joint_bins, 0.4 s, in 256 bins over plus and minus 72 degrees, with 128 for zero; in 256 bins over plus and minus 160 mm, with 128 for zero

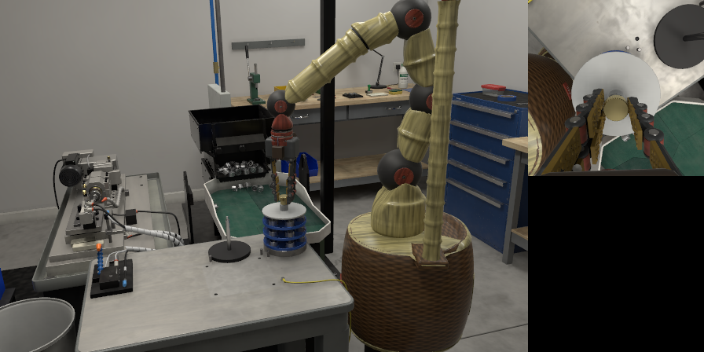R joints -2 -20 26 121 0 52 -72, 376 16 177, 0 0 -100, 96 -27 0, 29. Torso joints 167. Base. Camera 275 1406 690, 11 -95 -31, -99 -10 -4

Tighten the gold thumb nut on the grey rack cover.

128 128 128 128 128 128 209 0 128 128 128 128
